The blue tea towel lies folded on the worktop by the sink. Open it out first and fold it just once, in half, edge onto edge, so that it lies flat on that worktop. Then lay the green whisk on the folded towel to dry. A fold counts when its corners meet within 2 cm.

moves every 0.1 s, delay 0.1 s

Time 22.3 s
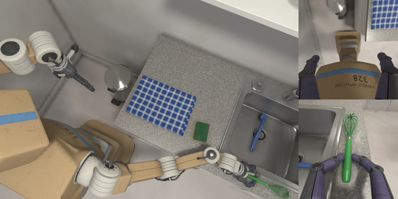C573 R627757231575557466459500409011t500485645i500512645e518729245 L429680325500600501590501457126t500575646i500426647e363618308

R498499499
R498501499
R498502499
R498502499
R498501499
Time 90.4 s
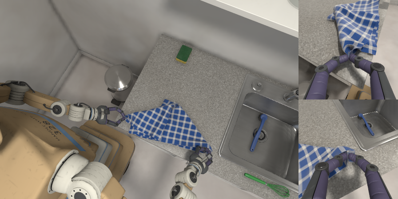C573 R570745262558568546563499422000t500491648i500507648e509665187 L467751305582557504505500400000t500509644i500494643e354708323

hold
Lt500489495
Lt500488495i500515493
hold
L498498500
R498495498501502498500 L497493501500502498500
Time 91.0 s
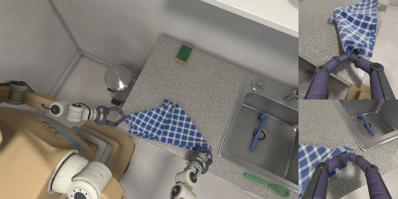C573 R570745262558568546563499422000t500491648i500507648e509665187 L467751305582557504505500400000t500509645i500493644e354708323

R497491496502504496500e487510493 L495486502500504497500i500516492e495497512
R496485494504507494500e478517489 L493477502499507495500
R495481494505509493500e472521488 L492471503499509494500t500488494
R495477494505510492500e469524491 L492467503499510493500t500486493i500518491
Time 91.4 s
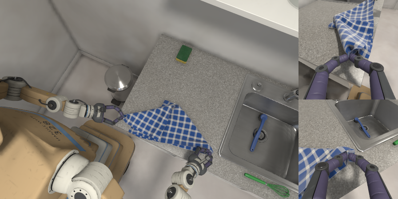C573 R569741260565562544557498418000t500491648i500507648e504668185 L466744306585552498498499400000t500509645i500493644e352707328

R496476495504510491500e467527494 L492466504499510493500t500483491i500522488
R497475495504510491500e468528498 L493467503499510492500t500480490i500526485
R497474496505510492500t500520490i500473485 L494467502499510492500t500478487i500529481
R496473497505511492500t500518491i500475487 L494467502499510493500t500475485i500533478
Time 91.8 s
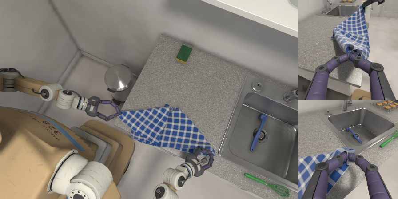C573 R568731258577552537545498411000t500491648i500507648e491678182 L463731307589543486484499401000t500509645i500493644e347703336

R496472497505511491500 L493468503498510493500t500478487i500530481
R497471498505510491500t500521490i500472484 L493468503498508493500t500475485i500533478
R498471499504509491500t500523488i500468481 L494468503498506493500t500472482i500536474e496489514
R498469499503509491500t500526485i500465477 L495467503498504493500t500477487i500530481
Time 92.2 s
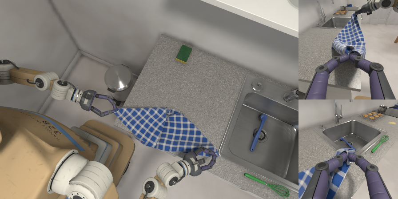C573 R567718257588539527530500405000t500491648i500507648e480690186 L461716308591533473472499404000t500509645i500494644e343698345

R498468500502508491500t500528484i500462474 L496467504497504493500t500483491i500523488
R498468500502507491500t500530482i500459471 L496467504497504493500t500488494i500516493
R499466501502507490500e492524527 L497466504497504493500
R500465501501506490500 L498467504498503493500
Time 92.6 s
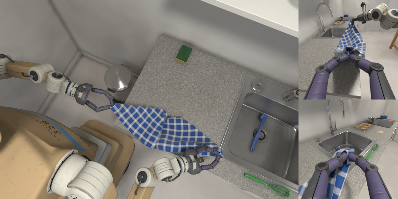C573 R567707257594529520521500402000t500491647i500507648e476697192 L460704309592524468467499406000t500509645i500493644e342695348

R501463501501507490500t500528484i500462474 L498466504498503493500t500487494
R501460502502507490500t500526485i500463476 L498467503498504493500e501489510
R500459503502506491500t500527484i500462474 L498468503497504493500
R500466503501505493500t500522488i500468481 L498473502498503494500
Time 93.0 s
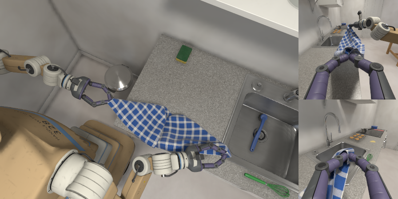C573 R568692258598516512512500401000t500491647i500507648e474706206 L460690311592515463463499407000t500509645i500493645e342691351

R500475501500504494500t500519490i500473485 L498480501498502496500
R499485500500503496500t500516492i500477488 L498489500499501497500
L499495499
hold
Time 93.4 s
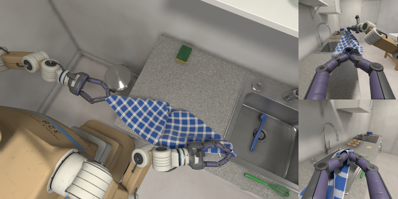C573 R568683258599509507507500400000t500491647i500507648e475711218 L460683311591509460460499408000t500509645i500493645e342689353

hold
hold
hold
hold
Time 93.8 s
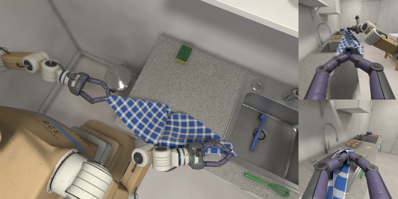C573 R568683258599509507507500400000t500491647i500507648e475711218 L460683311591509460460499408000t500509645i500493645e342689353

hold
L498499499
hold
hold
